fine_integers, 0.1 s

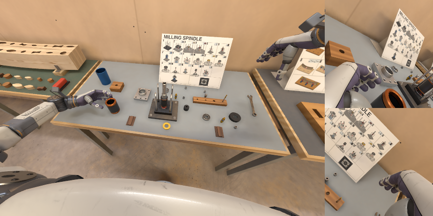R 569 -347 293, 0 0 -100, 99 17 0, 96, tips 15 -12 123, 21 106 124, 4 106 125, -13 107 122, -28 104 102. L 499 373 70, -17 -96 -23, -98 17 0, 70, tips 15 -4 125, 21 -89 126, 4 -90 125, -12 -90 121, -28 -92 108. Camera 124 10 549, 61 8 -79, 13 -99 0
56948,-34666,29285,-20218,-24020,23,9600,1504,-1202,12307,2108,10568,12423,397,10624,12529,-1253,10675,12160,-2814,10442,10219,49867,37346,6990,12279,-14675,9780,7029,1495,-428,12454,2095,-8946,12555,437,-8969,12537,-1220,-9032,12133,-2765,-9177,10833

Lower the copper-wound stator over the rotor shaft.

56952,-34661,29296,-20215,-24021,25,9600,1493,-1193,12310,2113,10562,12425,394,10616,12531,-1256,10666,12164,-2814,10435,10224,49522,35385,6490,12295,-14674,9796,7040,1506,-400,12453,2094,-8892,12549,436,-8953,12535,-1221,-9016,12133,-2763,-9255,10777
